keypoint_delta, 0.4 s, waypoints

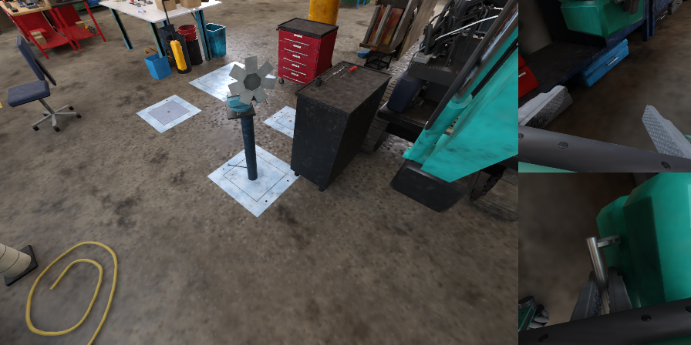R 91 1425 -1644, -23 96 -18, -77 -29 -56, 11. L 390 1473 -1748, -92 40 -1, 16 40 90, 110. Base. Camera 1703, -3 76 65, 100 4 0

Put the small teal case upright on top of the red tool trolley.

R504497503481494487500499500 L500500500501500500501499500 B371494460
